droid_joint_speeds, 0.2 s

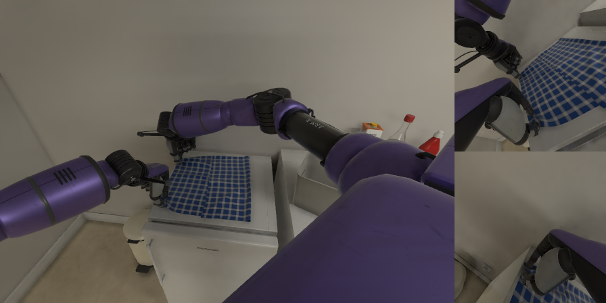R joints 88 27 -107 61 57 -67 89, 1020 -423 23, 0 0 -100, 74 -67 0, 0, tips 28 63 214, 29 101 215, 12 76 124, -17 71 111, -37 69 100. L joints 80 0 -94 72 -125 52 -138, 793 -224 24, 0 1 -100, -76 65 1, 8, tips 27 -57 215, 28 -108 217, 11 -75 124, -17 -70 111, -37 -69 100. Torso joints 522. Head -38 34. Camera 113 -55 727, 65 -51 -57, -61 -79 1

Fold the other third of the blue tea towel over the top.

[0.00, 0.02, 0.00, 0.05, -0.01, -0.02, 0.03, 1.00, 0.004, 0.024, -0.007, 0.005, -0.022, -0.007, 0.001, 0.002, -0.022, -0.005, 0.002, -0.018, 0.004, 0.005, -0.019, 0.00, -0.01, 0.00, -0.01, 0.01, 0.00, -0.01, 1.00, 0.007, -0.056, -0.019, 0.008, 0.056, -0.019, 0.001, -0.001, -0.024, 0.000, -0.003, -0.019, 0.003, -0.003, -0.013, 0.001, 0.00, 0.00]
